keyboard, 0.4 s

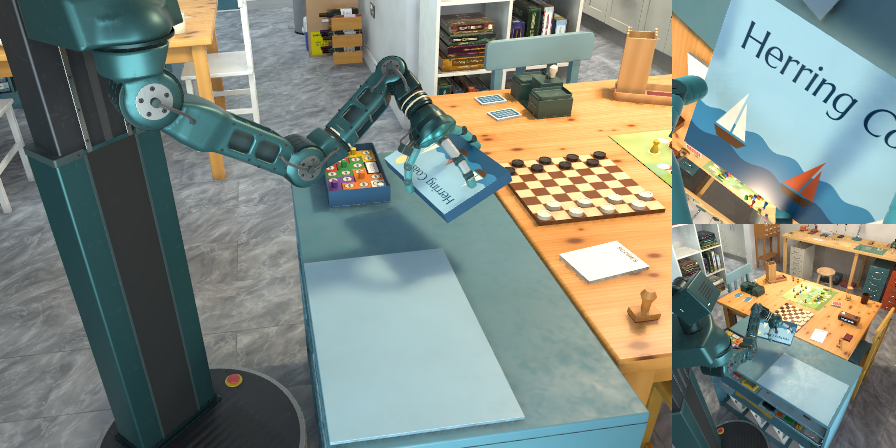R 220 616 1181, 45 89 -12, -26 25 93, 148, tips 0 -77 151, 86 50 142, -86 50 142. Base. Camera 773, -2 52 85, 100 5 0

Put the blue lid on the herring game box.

> d28 r16 w38 i18 e11 l14
